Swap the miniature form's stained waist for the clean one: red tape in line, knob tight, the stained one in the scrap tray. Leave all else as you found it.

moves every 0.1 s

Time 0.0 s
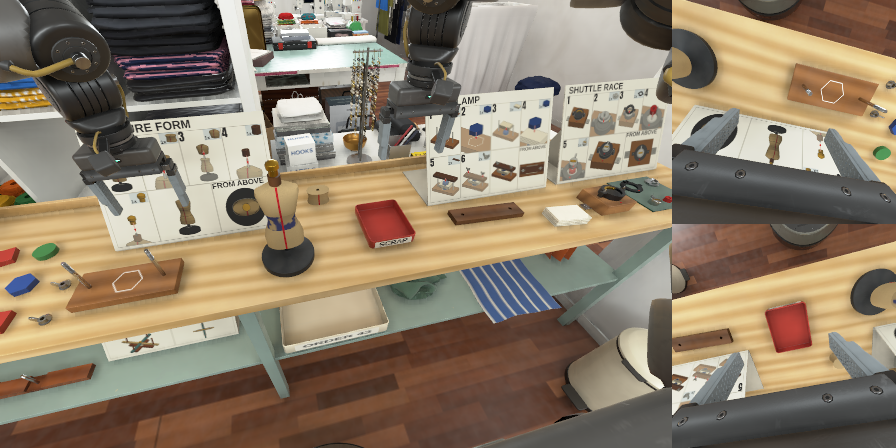C544 R536568368500600500402500478110e575498320 L409585347500600500402500478110e390512289

hold
R500498500 L500498500
R500492500e500493500 L500492500e500493500
R500485500e500484500 L500485500e500485500
R500477499e500477500 L500477499e500477500
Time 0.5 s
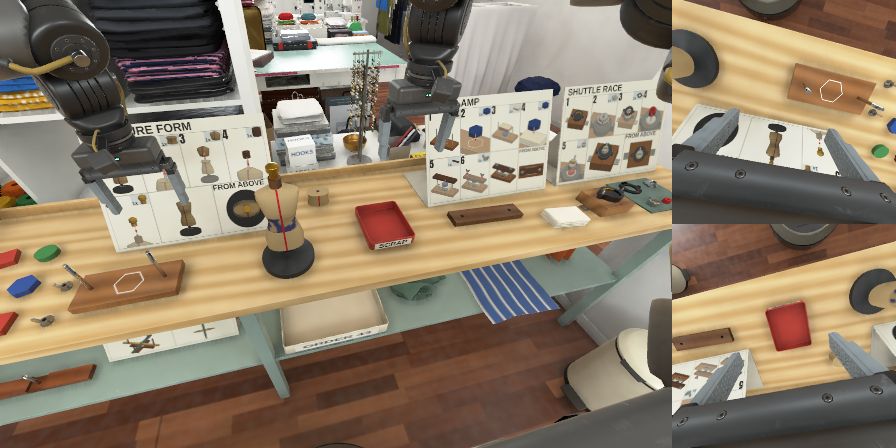C544 R536568368500600500402500478110e575498320 L409585347500600500402500478110e390511289

R500472499e499475499 L500472499e501474499
R500471499e499474499 L500472499e501474499
R500473500e499475499 L500473500e501475500
R500477500e500477500 L500477500e500477500
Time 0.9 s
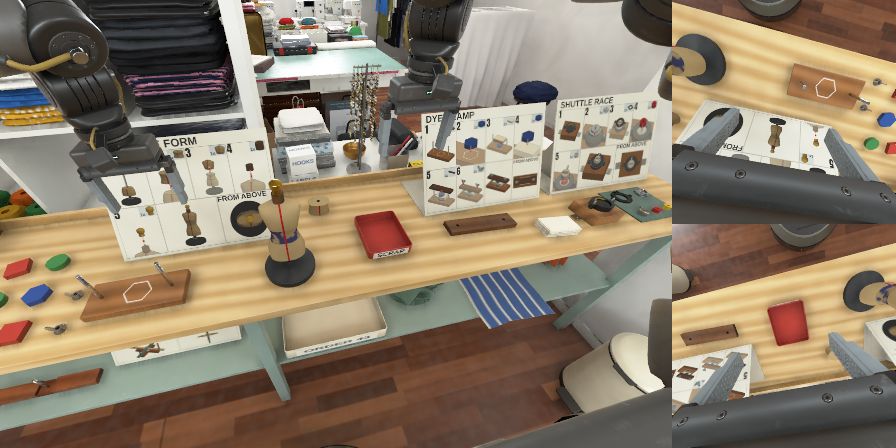C544 R536566368500600500402500478110e575497320 L409584347500600500402500478110e390511289

R500478500e500477500 L500477501e500477500
R500478500e500477500 L500477500e500477500
R500476500e500477500 L500476500e500477500
R500476500e500477500 L501476499e500476500
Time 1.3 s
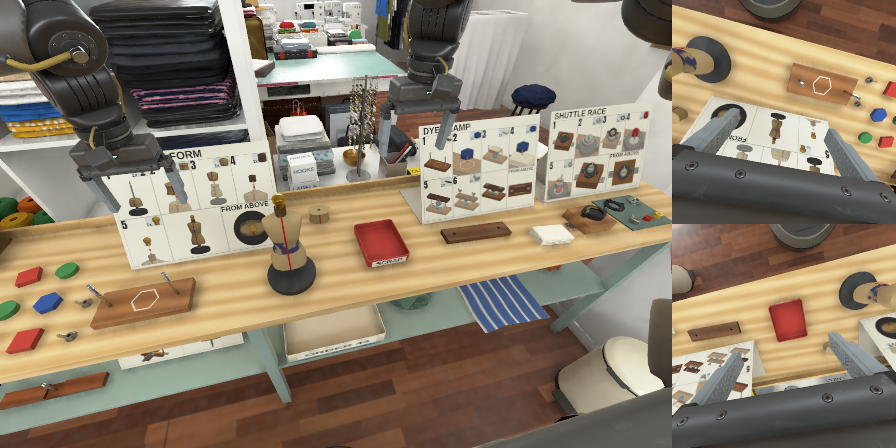C544 R536566368500600500402500478110e575497320 L409583347500600500402500478110e390511289

R500477500e500477500 L500477499e500477500
R500480500e501478501 L500480500e499478500
R500485500e503481502 L500485500e498482501
R500492500 L500492500
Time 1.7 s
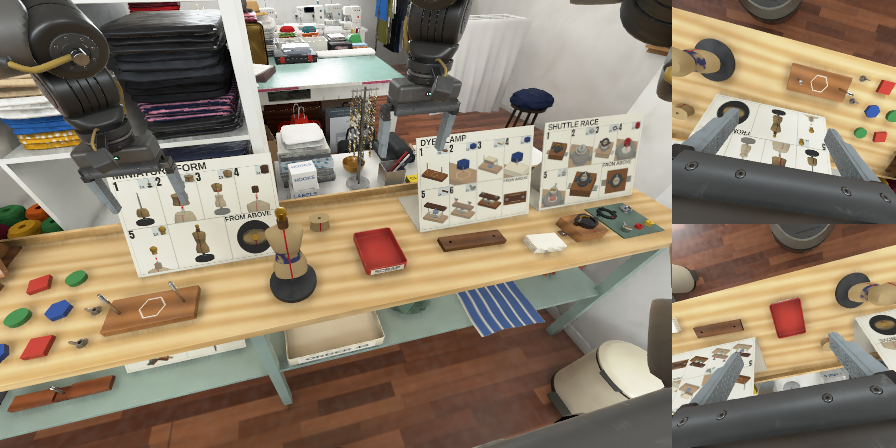C544 R536567368500600500402500478110e575498320 L409585347500600500402500478110e390511289

L500498500
hold
R500499500
hold
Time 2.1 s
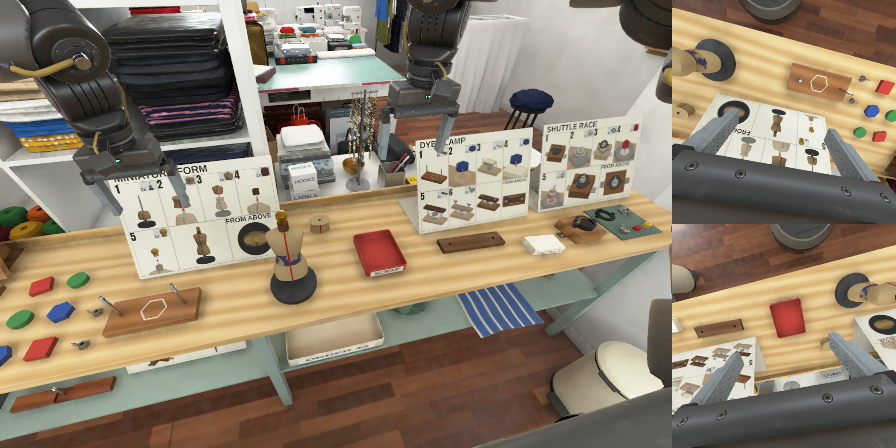C544 R536568368500600500402500478110e575498320 L409585347500600500402500478110e390512289

hold
B503500499
B514500497
B529500494
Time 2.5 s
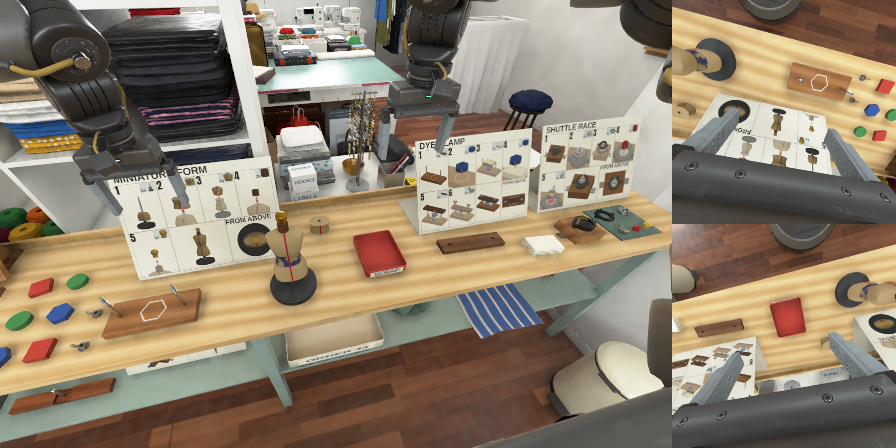C544 R536568368500600500402500478110e575498322 L409585347500600500402500478110e389512291

B542500491
B549500489
B549499489
B544499490
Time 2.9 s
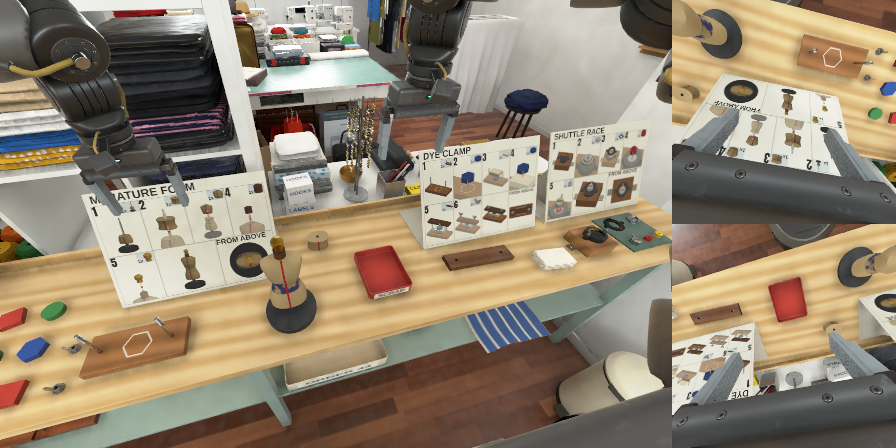C544 R536568367500600500402500478110e576498319 L409586347500600500402500478110e390512288

B531500494
B515500498
hold
hold
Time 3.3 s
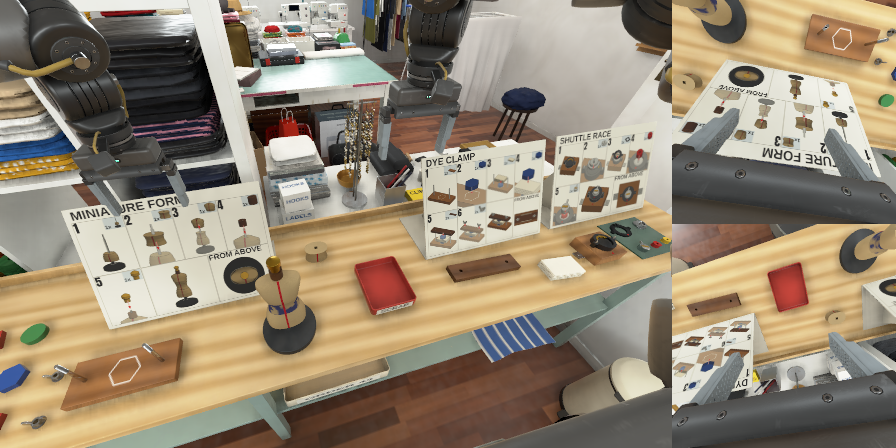C544 R536569367500600499402500478110e576497317 L409586346500600499402500478110e390511287

hold
hold
hold
hold
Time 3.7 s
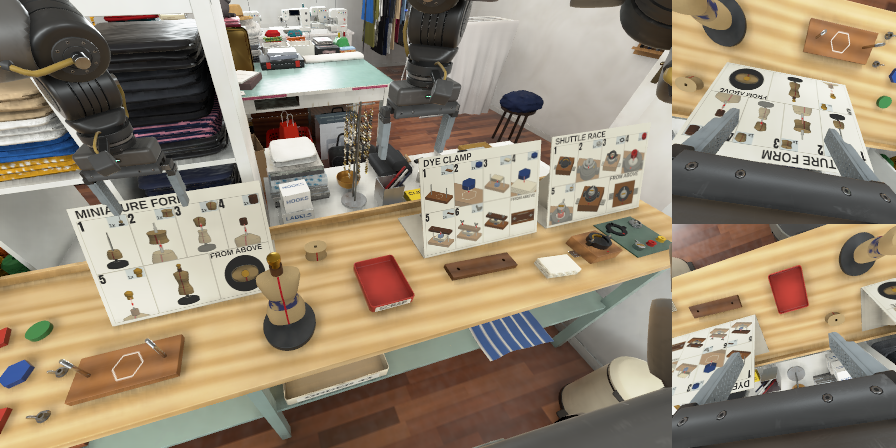C544 R536568368500600500402500478110e575498320 L409585347500600500402500478110e389512289

hold
hold
hold
hold
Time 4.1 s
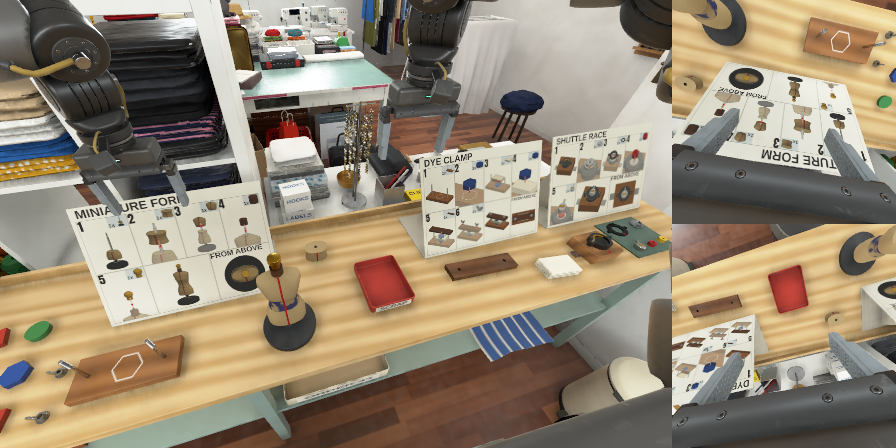C544 R536568368500600500402500478110e575498321 L409585347500600500402500478110e390512290

R498504501499491500481e498495497 L505501501500512500460e504490497
R497507499499481500500e494489493 L510501499500525500460e510479493
R496509494499470499500e492487491 L515500494500540500460e513476492
R497509490498464499500e493491494 L518499490500549500460e511482494
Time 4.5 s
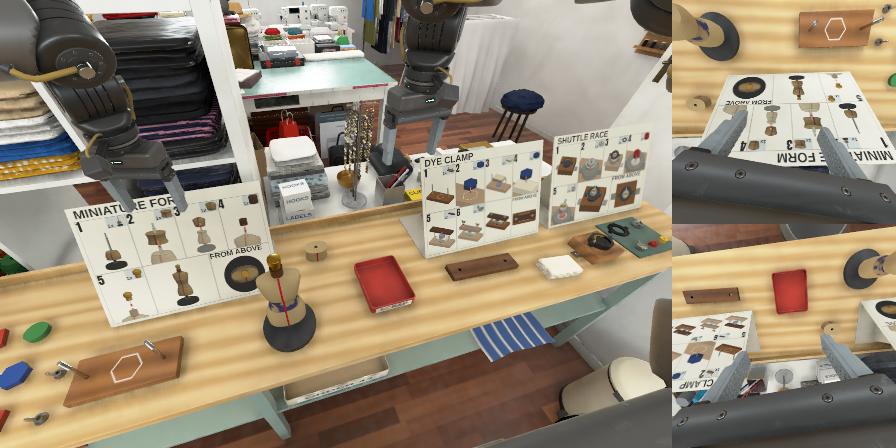C544 R535570367501600499410500457091e574494317 L413586346500600500400500507083e393506287

R496510490498460499500 L520499490500554500463e509486496
R496512493498459499500 L520501493500555500500e509488497
R495514495499459498500 L519502494500555500500e508490497
R495513495499459498500e494501501 L520501493500555499500e505495499
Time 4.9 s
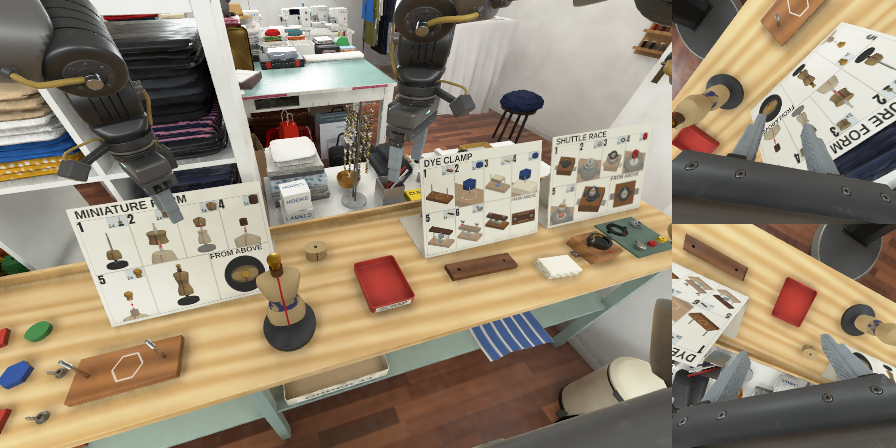C544 R533575364504600497446500416091e571493317 L420586343500600500431500573046e396501286

R494511493499459498500 L521499492500555499500
R495511492499459498500e498504504 L521499491500556500500
R495511493500459498500e499503503 L521499491500556500500
R496512494500460498500e500504503 L520500492500555500500e507496500
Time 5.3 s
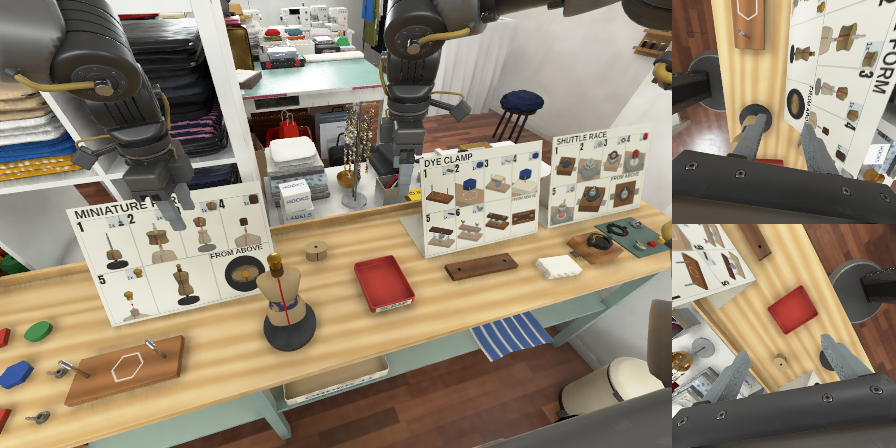C544 R531580361508600500498500400091e570494318 L428586340500600500500500600046e400498286

R496513494500460498500e500503502 L521500493500555500500
R495513494501459497500e503506504 L521500494500555500500
R494512495502459498500e504505504 L521500493500555500500
R494512494502459498500e504504503 L520501492500555500500
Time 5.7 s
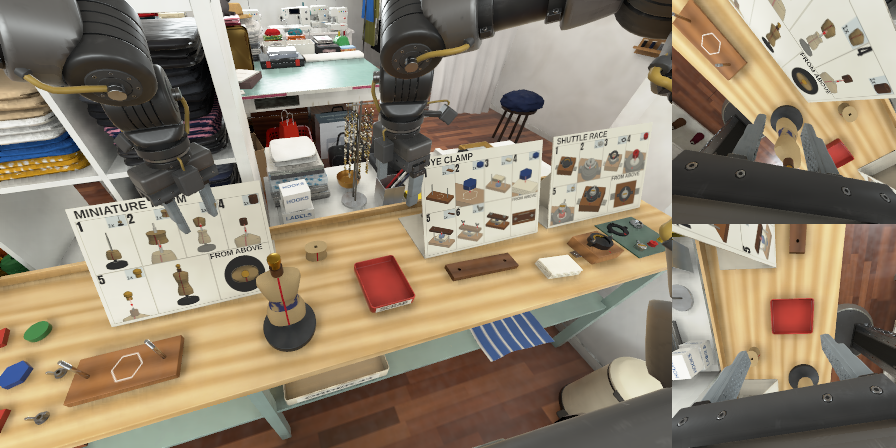C544 R529585359510599506551500414091e571496319 L436586337500600500568500574046e404495285

R495512494501459498500e507507504 L520501492500556500500e510495500
R494512494501460499500e508508504 L520501492500556500500e510496500
R493512495502460499500e510507503 L519501493500555499500
R493512495502459499500e512510505 L519501493500555499500e509497501
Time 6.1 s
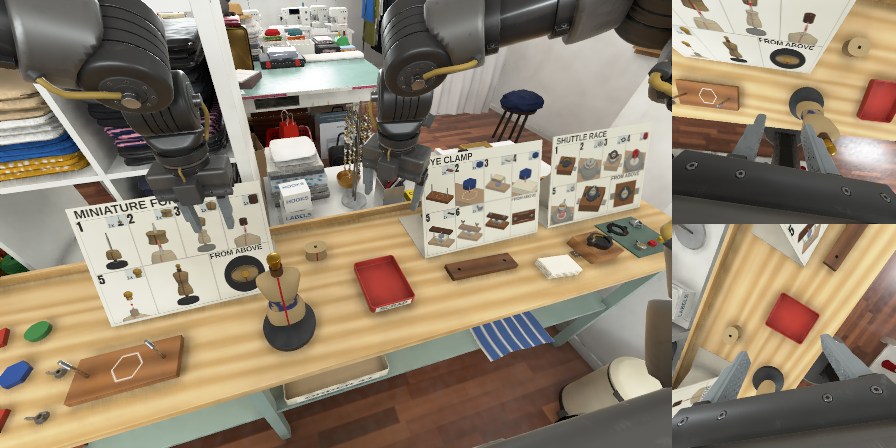C544 R527589357507599512589500454091e573498321 L444586334500600500600500507046e409493285

R493512494503459499500e514511506 L520501491500555500500e510497501
R494513494503459500500e514509504 L521501491500556500500e514494500
R494513494503459500500e513506501 L521500492500556500500
R494513493503459501500e513507501 L522500492500555500500
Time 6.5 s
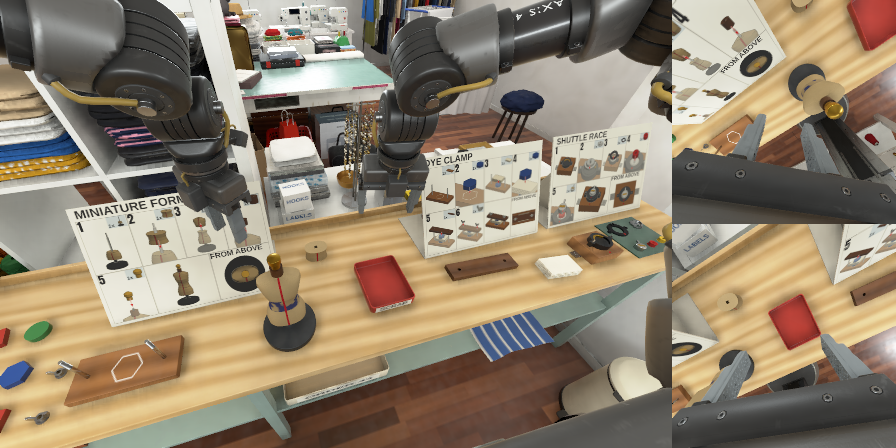C544 R524594355499598518600500508091e578502322 L452587331500600500578500437046e414491285

R492515492504460502500e515509502 L521500492500555500500
R489518490507461504500 L520500492500555500500e514495499
R486522489510461507500 L520501492500556500500e511499501
R484525487513463510500 L520500492500556499500e512498500
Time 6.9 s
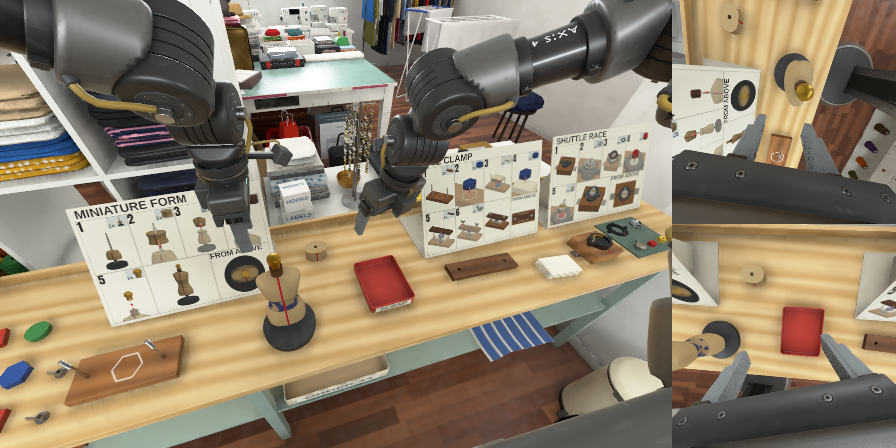C544 R520601351484596522581500558091e585506323 L460587328500600500514500401046e420488284

R481529485515465515500 L520500492499556500500e517494497
R479531482516468520500 L520500492500554500500e519492495
R477532479514469524500 L517501494500545500500e517494496
R476532478512471526500 L513500496500534500500
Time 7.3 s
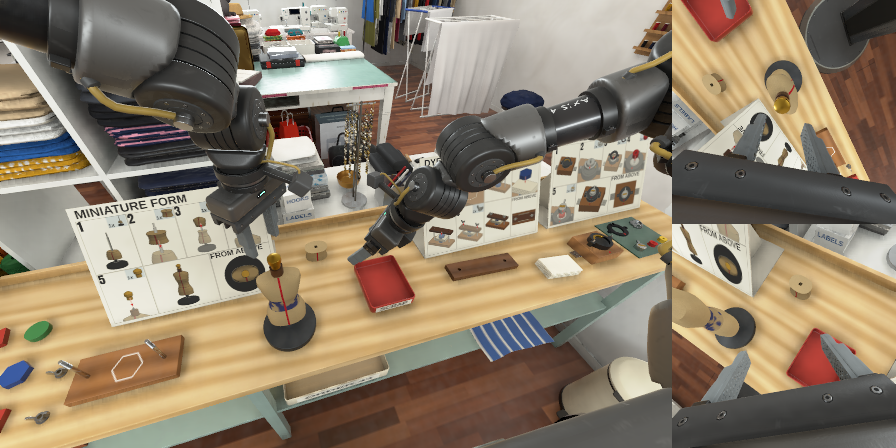C544 R512613344451583526547501588091e601526326 L467587325500600500446500416046e427486283

R474532478510471528500 L507500498499519500500
R473532478508472529500
R470531479505473528500 L499500500500501499500
R467532479503475526500
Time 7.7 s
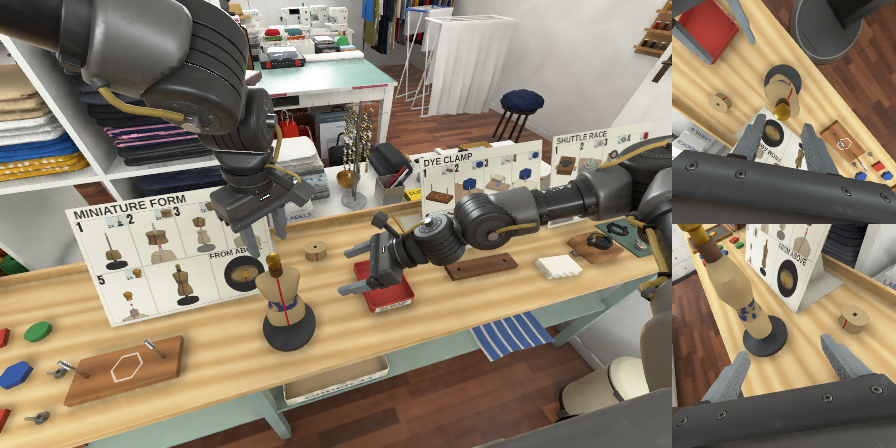C544 R501626336419557508510501599091e613556323 L469587324500600500432500426046e429485282

R462531480500477524500e474556509
R462530482499480521500e465550511
R467526486498483517500e463542510
R474521489498488513500
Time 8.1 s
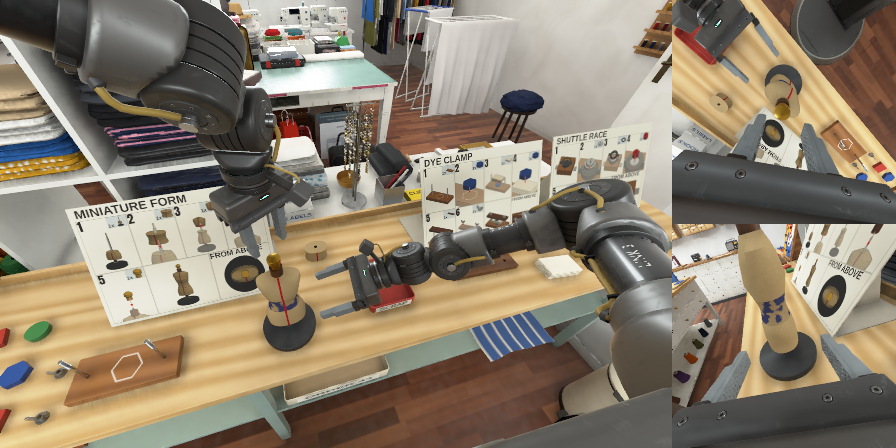C544 R487637329407532483482500598091e601575327 L469587324500600500432500426046e429485282

R485511494498493507500 L500500499
R494504497
R499499500500500501500
hold
